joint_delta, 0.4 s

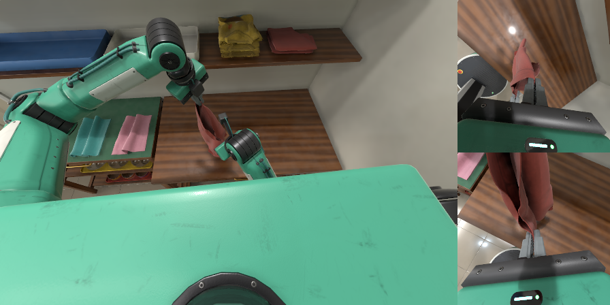R joints 2 0 -38 135 -8 -103 0, 417 -22 997, 51 21 -83, 54 -84 12, 4. L joints 73 29 -67 119 71 -99 124, 515 52 1141, 22 -16 -96, 64 -72 27, 2. Torso joints 757. Base. Camera 117 -6 1527, 44 -5 -89, -11 -99 0

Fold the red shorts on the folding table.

R576554527533586404391502 L481530500543446496600498 B500500500
